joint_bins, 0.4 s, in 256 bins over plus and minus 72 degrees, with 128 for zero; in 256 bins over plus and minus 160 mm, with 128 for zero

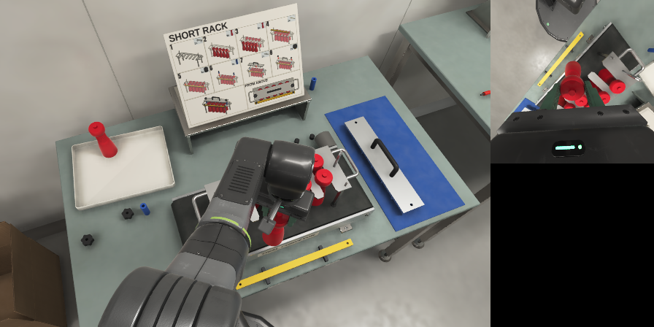R joints 45 11 104 0 65 7, 251 -287 337, -1 0 -100, 79 61 0, 48. Torso joints 467. Base. Camera 40 -63 1082, 42 -26 -87, -51 -86 1

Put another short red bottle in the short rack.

128 140 137 128 107 129 88 128 128 128 128
